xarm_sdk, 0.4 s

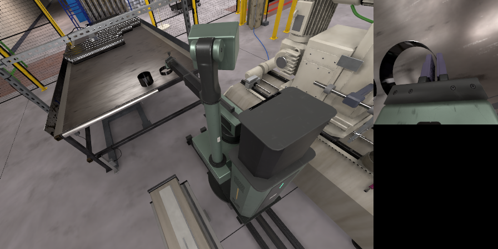R 1016 -21 764, 71 -17 -68, -23 -97 0, 9. Base. Camera -370 354 1525, 64 -16 -75, -45 -87 -19
arm.set_servo_cartesian([1015.7, -20.7, 764.2, 179.6, -47.1, -13.1])
arm.set_gripper_position(78)
base.move(0.0, 0.0, 0.0)

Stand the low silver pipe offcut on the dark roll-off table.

arm.set_servo_cartesian([1015.7, -20.7, 741.2, 179.7, -47.2, -13.1])
arm.set_gripper_position(0)
base.move(0.1, 0.0, 0.0)
